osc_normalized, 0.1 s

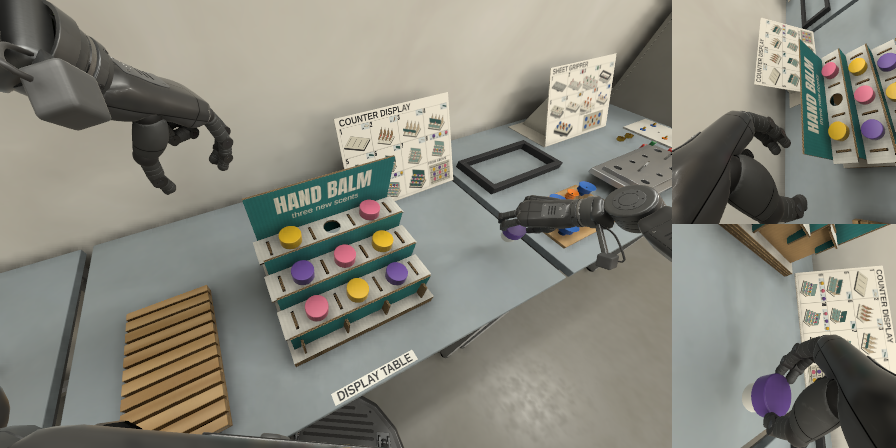R 540 -442 956, 46 -13 -88, 26 97 0, 42, tips 15 18 124, 24 75 125, 6 75 125, -10 42 56, -22 42 51. L 332 207 1265, 8 19 -98, -83 56 4, 57, tips 15 -11 124, 24 -83 125, 6 -83 125, -10 -41 66, -21 -40 60. Base. Head 4 49. Camera 70 3 1474, 66 4 -75, 7 -100 0

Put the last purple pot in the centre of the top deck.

[-0.010, 0.106, 0.101, 0.009, 0.038, 0.056, 0.44, 0.000, 0.000, 0.000, 0.000, 0.000, 0.000, 0.000, 0.000, 0.000, 0.000, 0.000, 0.000, 0.000, 0.000, 0.000, 0.000, 0.000, 0.000, 0.000, 0.000, 0.000, -0.18, 0.000, 0.000, 0.000, 0.000, 0.000, 0.000, 0.000, 0.000, 0.000, 0.000, 0.000, 0.000, 0.000, 0.000, 0.000, 0.000, 0.000, 0.000, 0.000, 0.000]
